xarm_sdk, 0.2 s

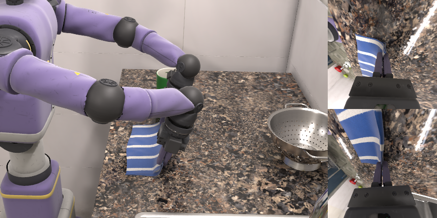R 380 -119 33, -32 0 -95, 95 1 -32, 2. L 384 62 34, -32 0 -95, 95 0 -32, 2. Camera 371 -963 671, 1 86 -50, 100 0 2
right.set_servo_cartesian([379.7, -118.8, 33.3, -161.4, -0.3, 90.3])
right.set_gripper_position(31)
left.set_servo_cartesian([384.3, 61.7, 34.3, -161.4, 0.0, 90.2])
left.set_gripper_position(28)

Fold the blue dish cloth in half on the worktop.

right.set_servo_cartesian([387.5, -118.9, 29.1, -159.9, 0.0, 90.3])
right.set_gripper_position(63)
left.set_servo_cartesian([392.5, 61.0, 29.1, -159.7, -0.2, 90.2])
left.set_gripper_position(0)
